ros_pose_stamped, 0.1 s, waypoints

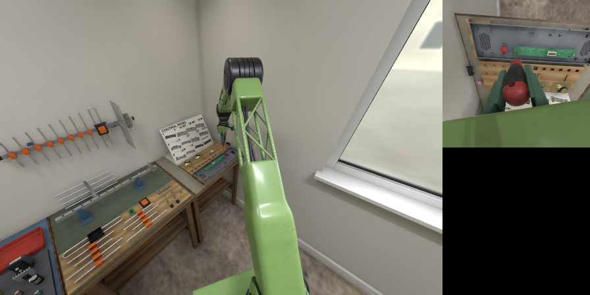R 943 -117 168, 0 -1 -100, -78 62 -1, 32. Base. Camera 25 170 760, 79 -23 -56, -28 -96 0
pose: {position: {x: 0.9434, y: -0.1172, z: 0.1681}, orientation: {x: 0.434, y: -0.901, z: 0.005, w: 0.003}}
gripper: {position: 0.0320}
base: {forward: 0.0000, left: 0.0000, turn_left: 0.000}

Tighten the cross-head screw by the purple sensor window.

pose: {position: {x: 0.9434, y: -0.1172, z: 0.1682}, orientation: {x: 0.624, y: -0.782, z: 0.005, w: 0.002}}
gripper: {position: 0.0002}
